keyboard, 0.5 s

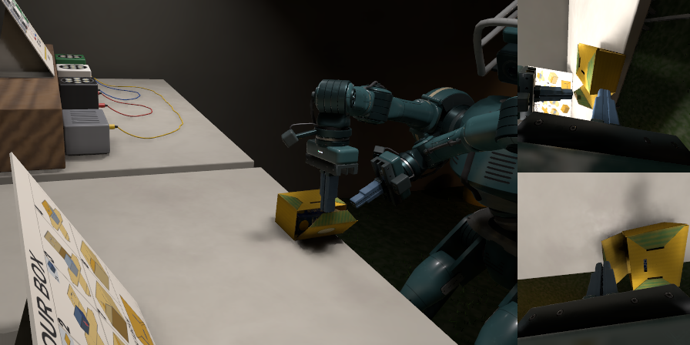R 167 377 840, 6 99 -12, -41 13 90, 2. L 252 412 947, -79 49 -37, 46 87 17, 0. Base. Camera 474, 3 36 93, 100 -9 0

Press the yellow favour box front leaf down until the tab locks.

R> d19 f1 s3 i1 j1 x2 L> a16 f36 w14 i2 l1
